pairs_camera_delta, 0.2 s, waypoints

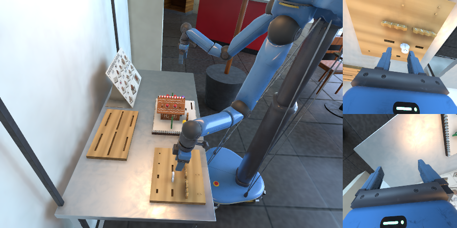R 85 -412 1470, -7 76 65, -33 59 -73, 94. L 34 225 887, -19 73 65, 0 66 -75, 44. Base. Camera 872, 7 -76 -65

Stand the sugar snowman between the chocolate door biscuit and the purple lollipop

R: position x=+0 y=+0 z=+0 | L: position x=-9 y=+22 z=-6 rotation rx=-1.2 ry=-0.1 rz=+0.6 | base forward=+0 left=+0 turn_left=+0.0
